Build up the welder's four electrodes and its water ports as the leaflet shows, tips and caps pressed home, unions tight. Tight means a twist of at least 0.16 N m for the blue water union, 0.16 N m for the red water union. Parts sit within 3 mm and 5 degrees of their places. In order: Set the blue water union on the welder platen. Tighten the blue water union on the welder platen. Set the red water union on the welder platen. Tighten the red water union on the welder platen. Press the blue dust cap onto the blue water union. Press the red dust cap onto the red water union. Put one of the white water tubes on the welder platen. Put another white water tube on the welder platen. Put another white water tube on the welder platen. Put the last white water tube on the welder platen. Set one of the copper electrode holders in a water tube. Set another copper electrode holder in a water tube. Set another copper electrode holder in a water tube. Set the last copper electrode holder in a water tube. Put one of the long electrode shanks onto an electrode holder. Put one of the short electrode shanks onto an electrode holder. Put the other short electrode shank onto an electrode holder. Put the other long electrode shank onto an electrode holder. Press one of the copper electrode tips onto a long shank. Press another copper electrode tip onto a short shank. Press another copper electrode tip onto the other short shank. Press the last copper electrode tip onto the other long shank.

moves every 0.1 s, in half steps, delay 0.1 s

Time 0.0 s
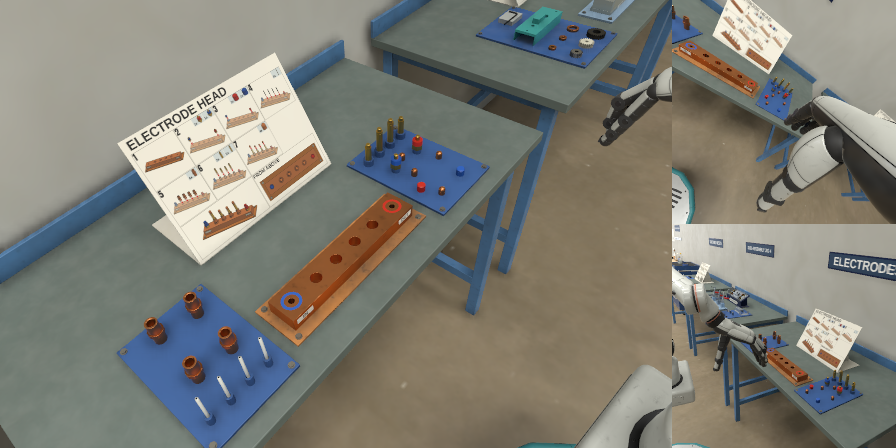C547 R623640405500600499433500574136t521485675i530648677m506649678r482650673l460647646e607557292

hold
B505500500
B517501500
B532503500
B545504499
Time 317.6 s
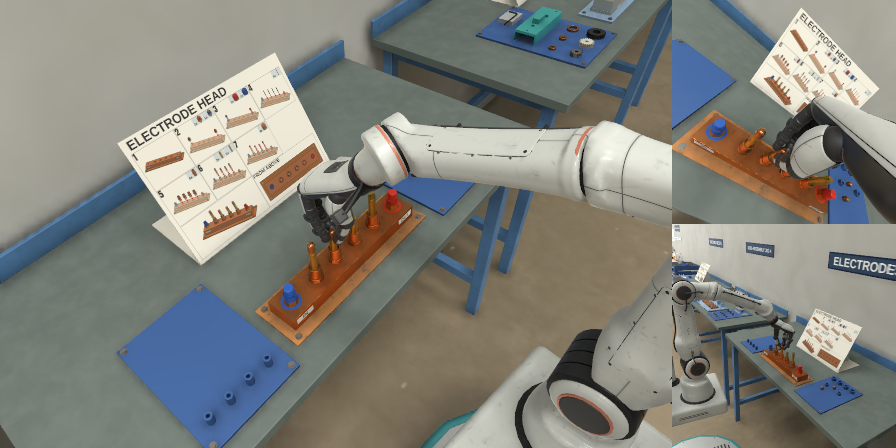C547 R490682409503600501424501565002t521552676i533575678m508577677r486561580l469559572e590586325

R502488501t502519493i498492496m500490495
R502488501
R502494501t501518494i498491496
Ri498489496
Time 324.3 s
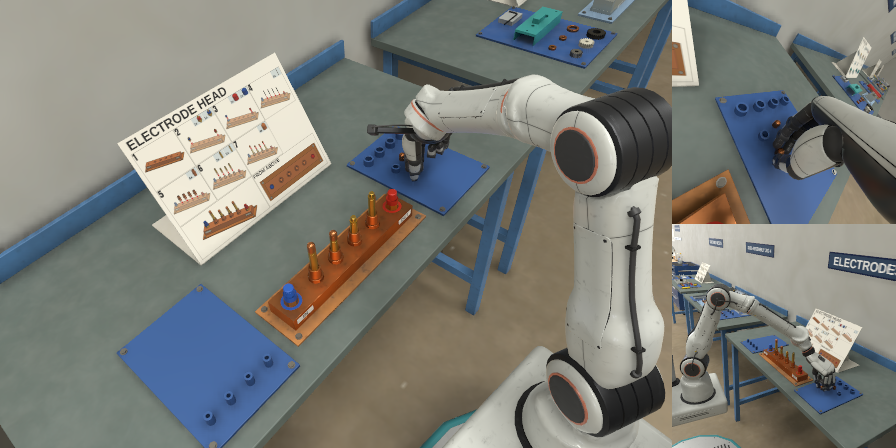C547 R537705478500600500512500599008t522551677i534579679m509580679r486557594l469555584e573593359

Rt500506498i499498498m499497498r500501498l501500498
Rt501509497r500500496l501501496
R501486498500498500500t501507498r500500496
R500464496500496500500t501505499r500500496l501501496
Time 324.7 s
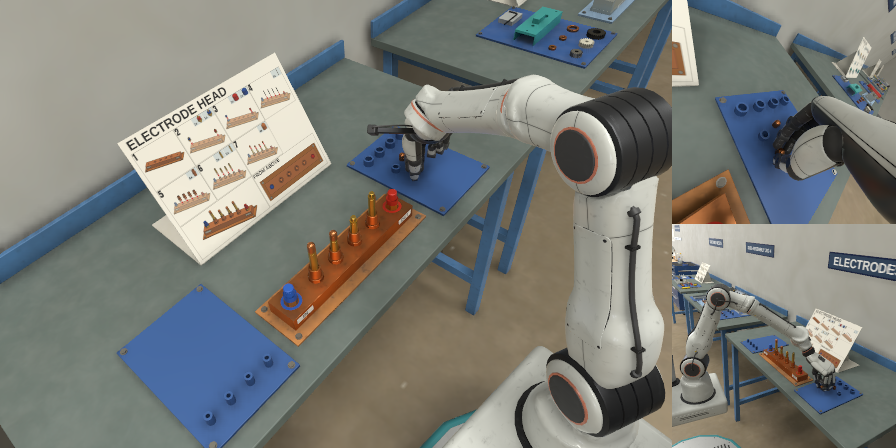C547 R537705478500600500512500599006t521552676i534579678m508580678r486557591l470556581e573593359

R496438491501490498500r500500496l500501497
R491418480500482500500t500505499r500500496l500501497
R481408467500474500500r500501496l500501497
R474412455500470500500t500506498i499497499m500497499r499501496l500501497
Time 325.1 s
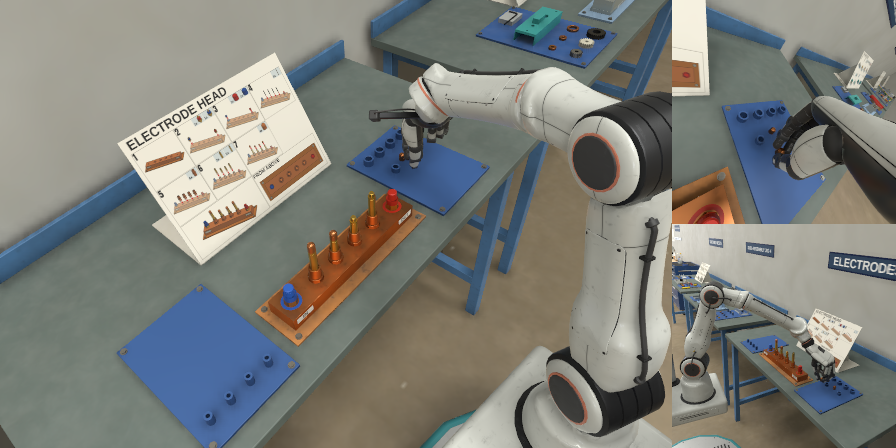C547 R536691475500600500502500600006t522552676i534579678m508580678r486557586l470557578e576590353

R464424445500466500500t500507498i499496499m500496499l500501497
R461440438497466501500r499501497l500501497
R458450434497466501500r500501497
R458458431497466501500r500502498l500501498
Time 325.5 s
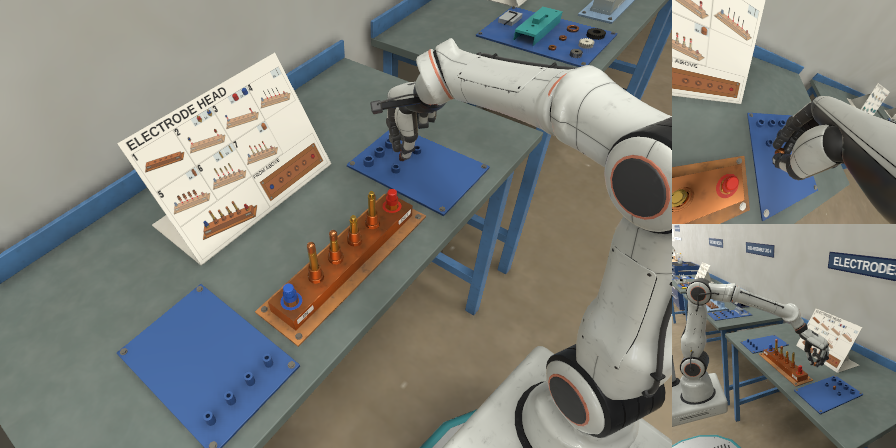C547 R528676463501600501477499597006t522552676i534579678m508579678r486558582l469559574e580587341

R455466428499466502500
R455476428496466502500r500502499
R454480427496466502500
R451484423497464501500
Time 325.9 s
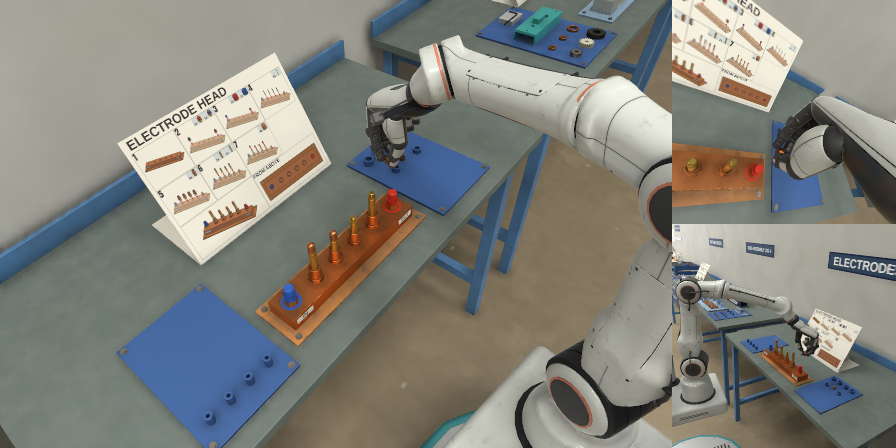C547 R518669448501600501453499588006t522552676i534579678m508579678r486560580l469560572e584586331

R449492419497466501500
R447498418496468502500
R447508418496472502500
R451520420497476501500
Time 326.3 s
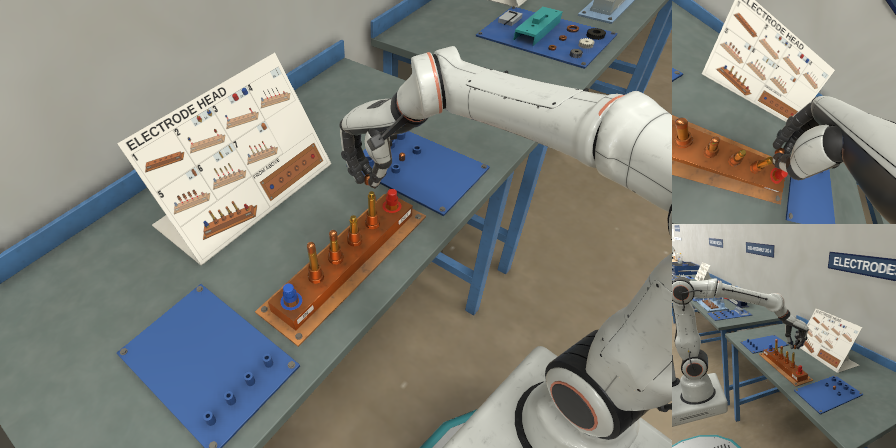C547 R507667431501600501433500574006t522552676i534579678m508579678r486560580l469560572e588586324

R462530439497482501500
R479534466498488503500
R493528489
R499516497
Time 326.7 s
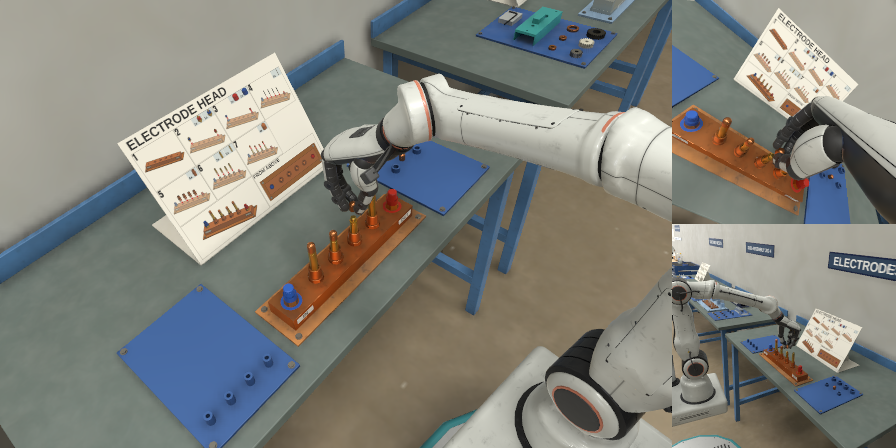C547 R500673420500600501424500566006t522552676i534579678m508579678r486560580l469560572e591587322

R503504499497500501500
Rt499506498i499497499m500496498r499501499
hold
hold
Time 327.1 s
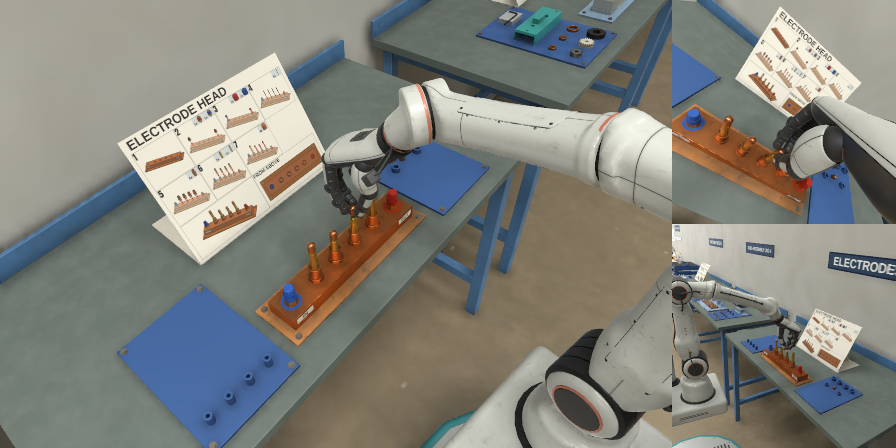C547 R500675420500600500424500565006t521552676i534579678m509579678r486561580l469560572e590587322

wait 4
R502508501
R501516503499500502500
R501518503
R502512501499500502500
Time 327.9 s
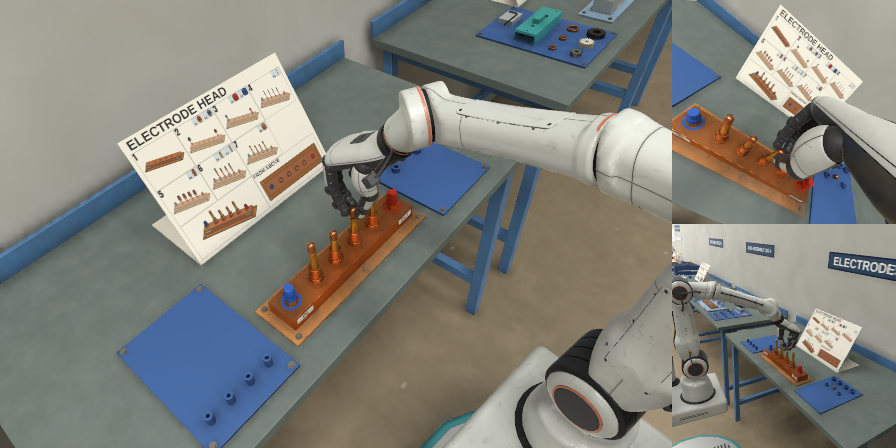C547 R500677420500600499424500565006t521552676i533579678m509579678r485561579l469560572e590587323

R503510499
R503508499
hold
hold
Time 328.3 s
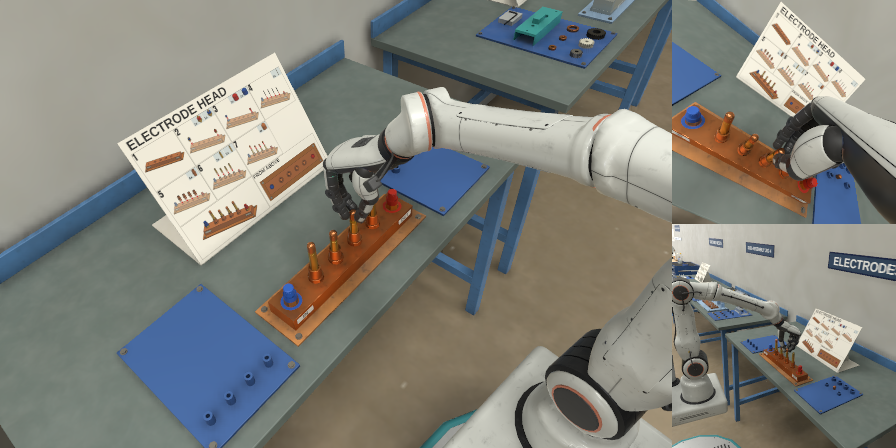C547 R500679420499600499424500565006t521552676i533578678m509579678r485561579l469560572e589586323

hold
R501510498t499513496i499495498m500494497r500500501l501499501
R501516498t500520493i498491497m500491495
R501520498t501523492i498490496m500490495
R503522499r500500499
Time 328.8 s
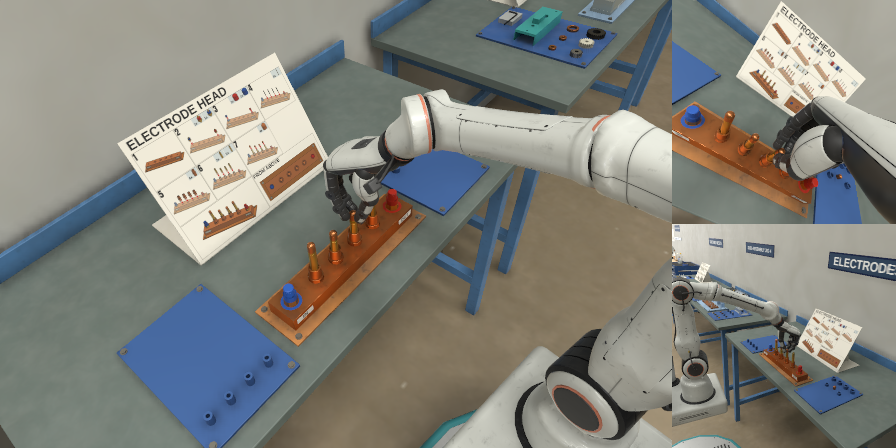C547 R500680420499600499424499566005t521552676i533578677m509579677r485561580l469559573e589586324

R503524499m499490496l500501499
R501524498i498491497
R501522498
Rt503522492r500501499
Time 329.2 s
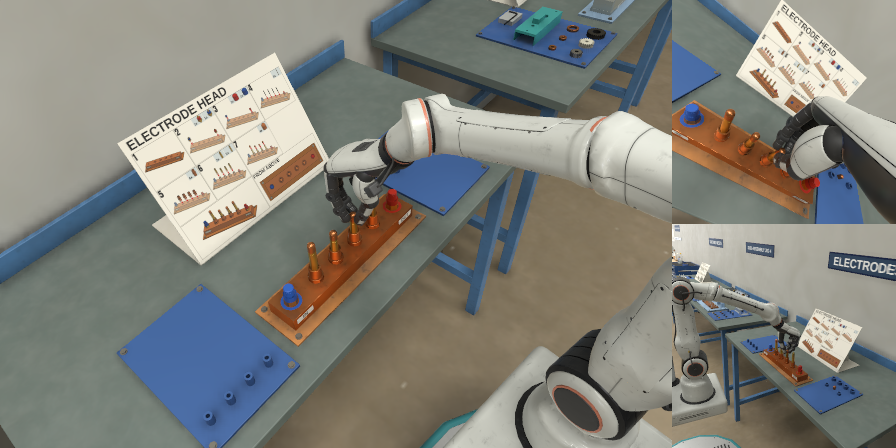C547 R500681420498600500424499566004t521553676i533577677m509578677r486561580l468560572e589586324

R503512499
R504502498
R501496498
R500494500
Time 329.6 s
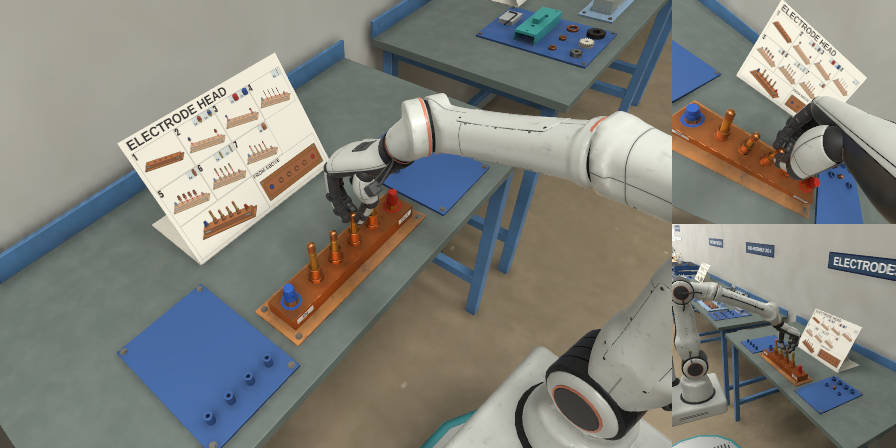C547 R500681420499600499424500565004t521553676i534577678m509579677r486561579l468560572e589586324

R500494500i497490496
hold
hold
hold
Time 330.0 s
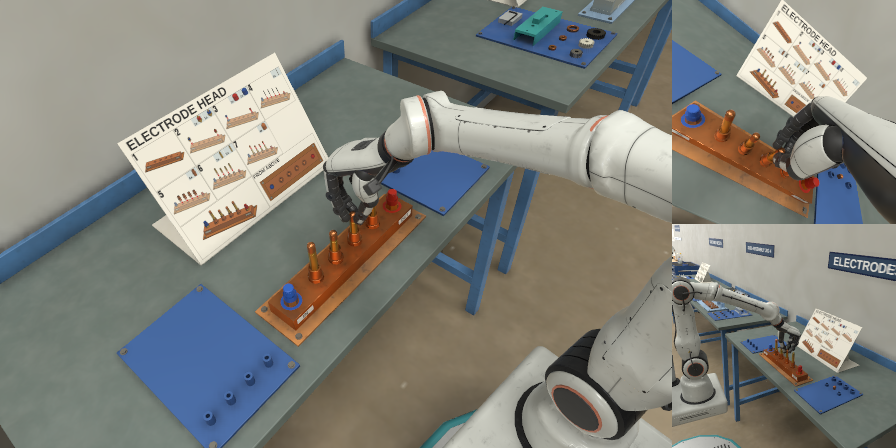C547 R500680420499600499424500565004t522553676i533578678m508579677r486561579l468560572e589586324

hold
R503500499500502500500t501511497i499494498m500495498
R503502499t499500500i500499500m500499500
R501502498500504500500t500499500i500501500m500501500
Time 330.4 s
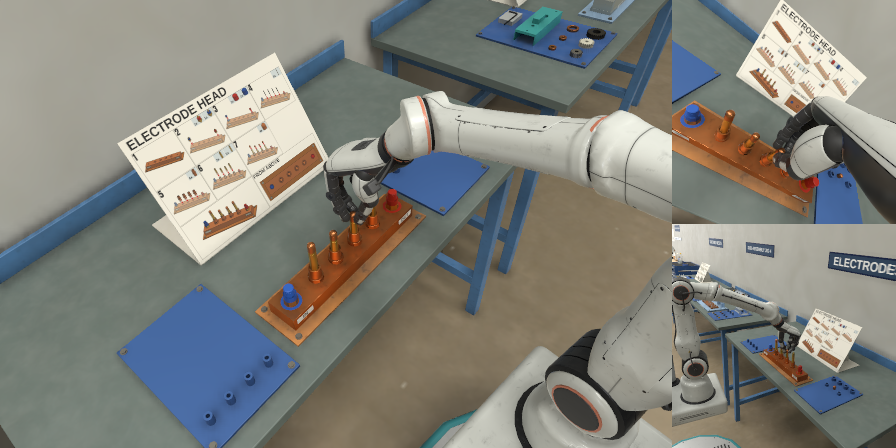C547 R500680420499600499425500566004t522553676i533578678m508579677r486561579l468560572e589586324

Rt500499500i500502500m500502500
R500500500500502500500t500499500i500503500m500503500
R502496501500502500500t500498500i500503500m500503500
R503478499500502500500t500493500i500509500m500508500r500498505l501498504
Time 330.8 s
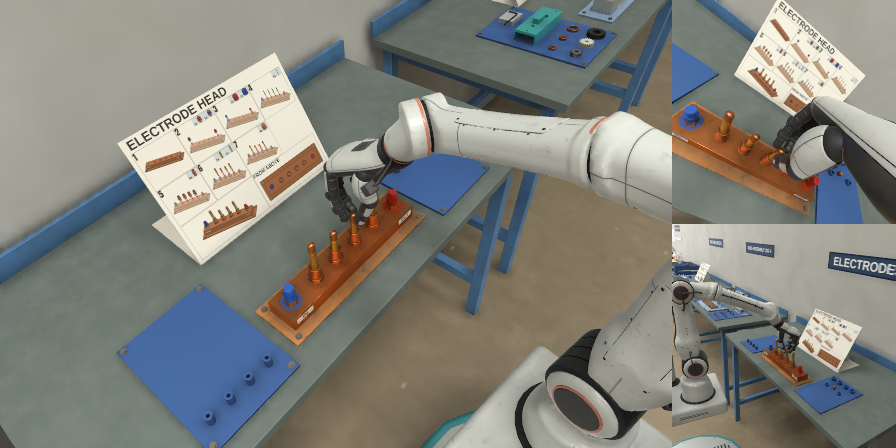C547 R500680420499600499426500568010t522551676i534581678m508582678r486561579l468560572e589586324

R504458505500502500500t500493500i500507500
R514450530500504500500t500496500r500497510l501497508
R528458562500508500500r500499506l500499504
R538472583500512500500r500500505
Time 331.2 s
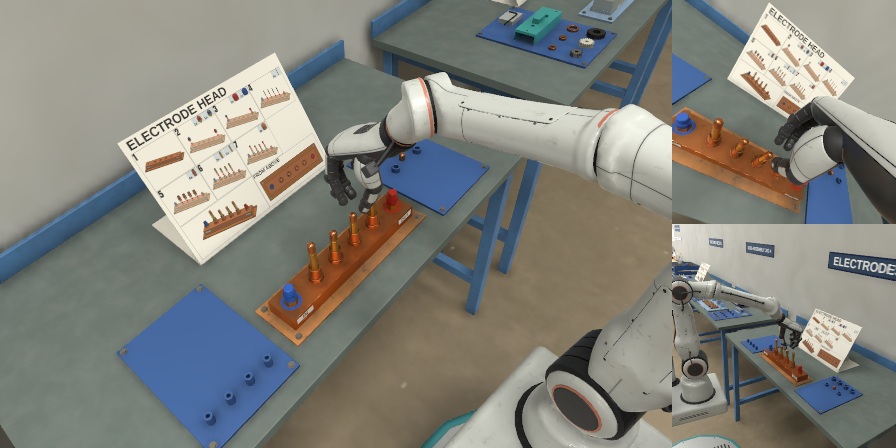C547 R502672424499600499428500570023t522544676i534588678m508589678r486558587l469557578e590586323

R541484594500514500500r500500503l501500502
R543494595501516498500r500500503l501500502
R543500597501518498500l501500502
R543506597501520498500r500499502l500500502
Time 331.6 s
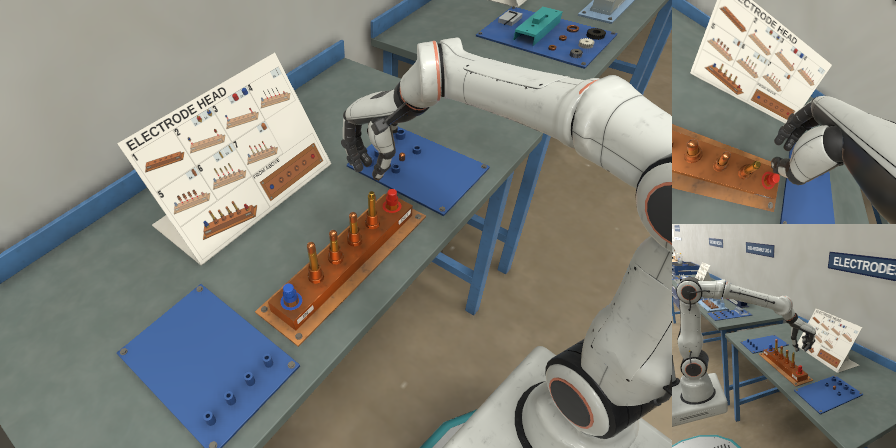C547 R511669445499600498436501577023t522545676i534589678m508589678r486558591l469557581e584586331

R543512595503520499500l500500502
R541516594504520498500r500499502
R543520595504520498500l501499502
R540528591503520499500
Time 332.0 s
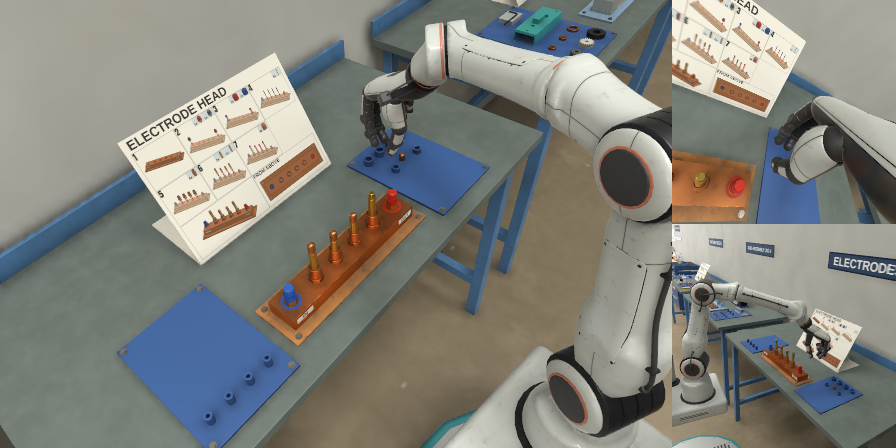C547 R520672466499600498448501586023t522545676i534589678m508589678r486557594l469557583e579588345

R541536589506520499500
R537548584506518499500
R534558578504516498500
R526570561503514499500
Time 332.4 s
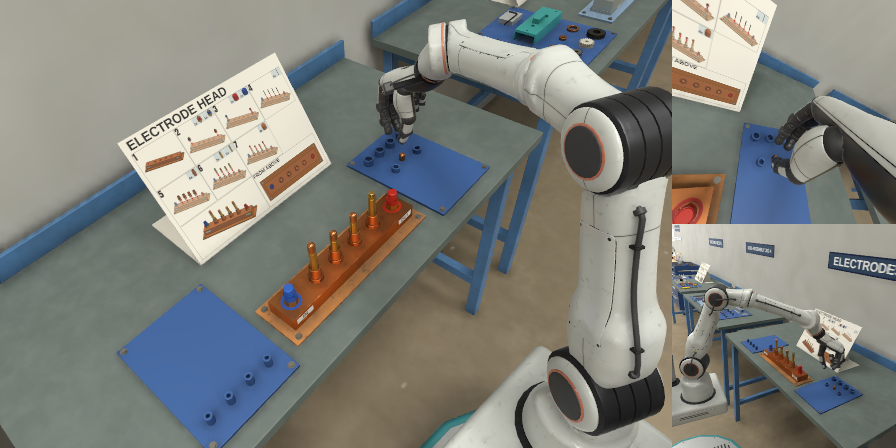C547 R528681485500600498461501592023t522545676i534589678m508589678r486557594l470556584e576592359

R519576542504512500500
R511568521
R504548505503504499500
R501522498
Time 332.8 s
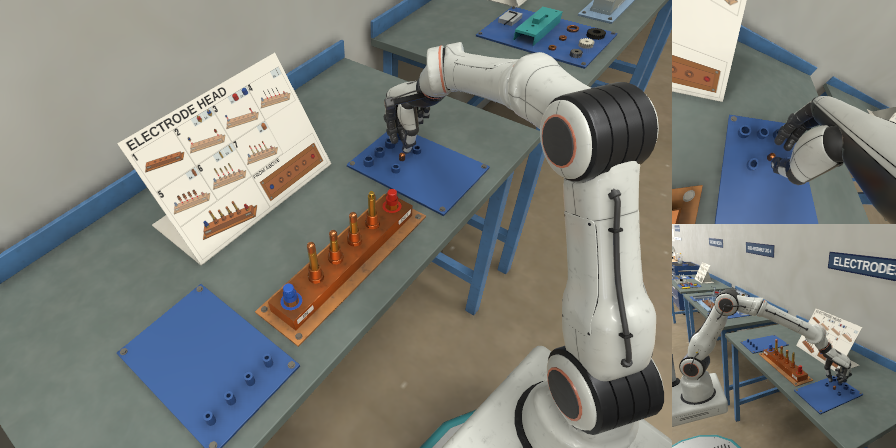C547 R531696493500600499467501594023t522545676i534589678m508589678r486557594l470556584e574597370

hold
hold
hold
hold
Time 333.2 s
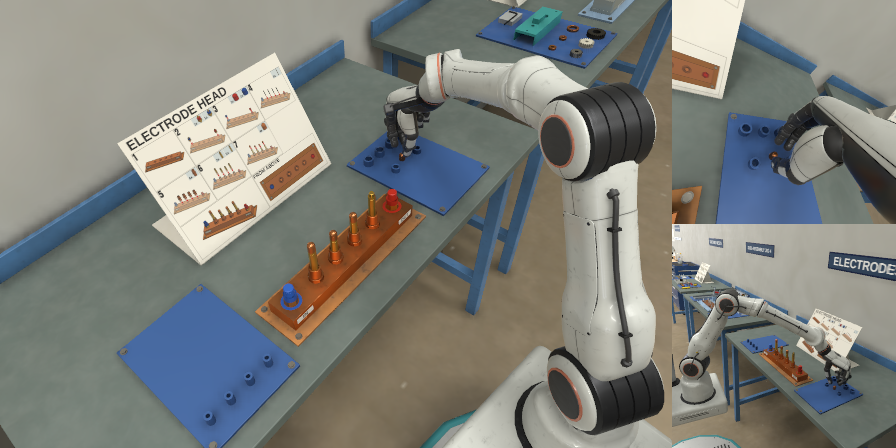C547 R531698493500600500468500595023t522545676i534589678m508589678r486557594l470556584e574598370

hold
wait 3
R501510498
R504520498
R504526498
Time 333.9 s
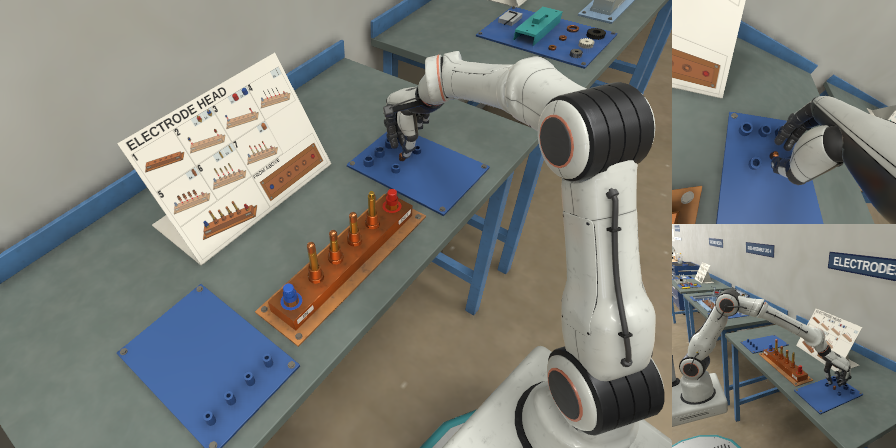C547 R531700493500600499468501595023t522545676i534589678m508589678r486557594l470556584e574598371

R501522498
R501518498
R501510498
R501504498
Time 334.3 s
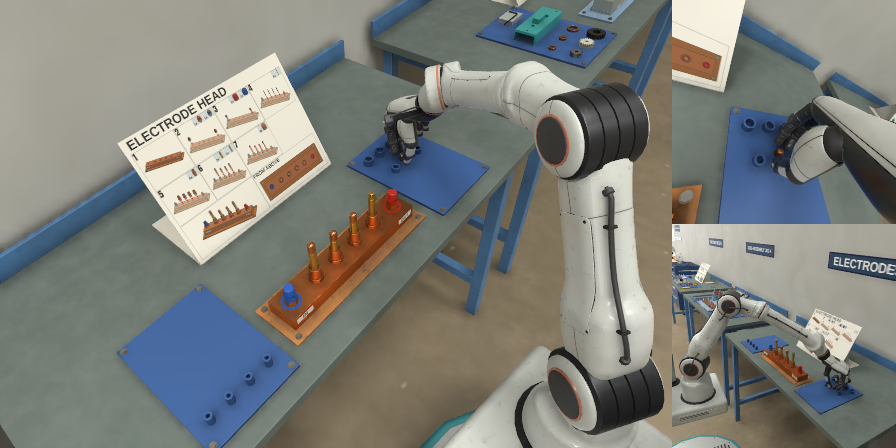C547 R532704493500600500468500595023t522545676i534589678m508589678r486557594l470556584e573599372

hold
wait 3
Rt500504500i500494500m500496500
R499498497
Ri500494499m500496500
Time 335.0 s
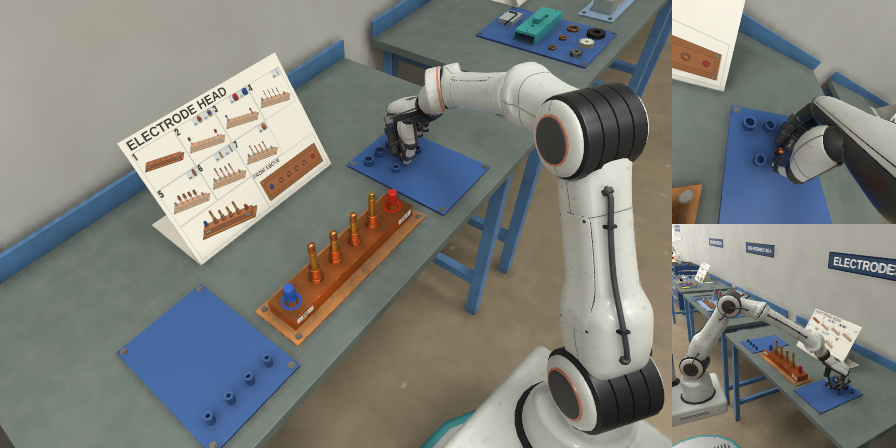C547 R532705493500600500468500595019t522546676i534586678m508587678r486557594l470556584e573599372

Rt500503500i500494499m500496500
Rt499503500i500495500m501496500
Rt499503500m501496500
Rt500504500i500496500m500495500
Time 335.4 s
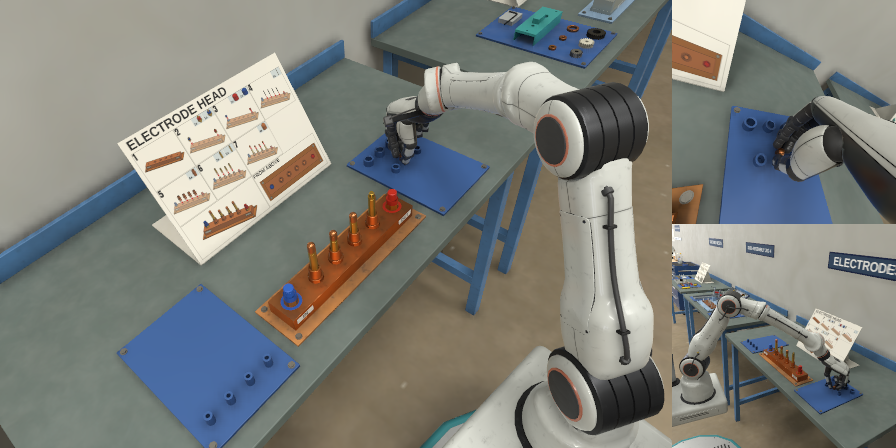C547 R531705493500600500468500595010t521550676i534579678m509582678r486557594l470556584e573599372

Rt500499500i500500499m500499500
Rt500503499i499498499m500499499r500500499
Rt501507498i499497499m500498498r500500496l500500497
R502486497l501500496
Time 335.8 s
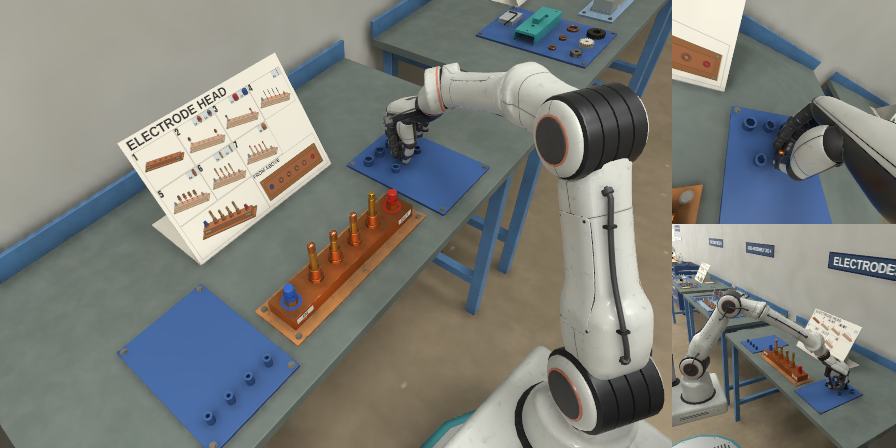C547 R531705493500600500468500595008t521550676i534578678m509581678r486557594l470556584e573599372

R500464496500498500500r500500496l501501496
R497436489502492501500t500507498i499496499m499497499r500500496l501501496
R493416477500488500500r500500496
R488406462500486500500r500501496l500501497
